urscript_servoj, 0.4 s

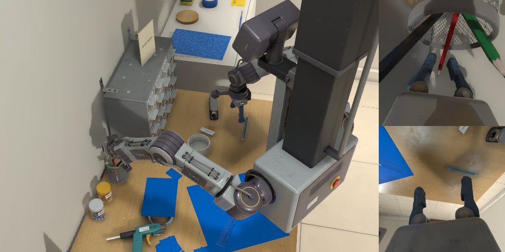R joints 148 7 34 104 36 -47 116, 384 -128 186, -1 -2 -100, 90 -44 0, 72. L joints 119 17 -3 70 -17 -3 -29, 626 298 124, 75 -15 -65, 28 96 10, 22. Torso joints 380. Base. Camera -455 853 1400, 53 -47 -71, -67 -74 -2
servoj([2.5790, 0.1242, 0.5973, 1.8219, 0.6234, -0.8118, 2.0234]) # right
rq_move(2) # right
servoj([2.0691, 0.2900, -0.0470, 1.2131, -0.2932, -0.0471, -0.5108]) # left
rq_move(178) # left
set_torso([0.380])
set_base([0.000, 0.000, 0.0000])

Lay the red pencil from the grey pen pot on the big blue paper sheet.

servoj([2.0696, 0.2892, -0.0473, 1.2131, -0.2925, -0.0481, -0.5105]) # left
rq_move(255) # left
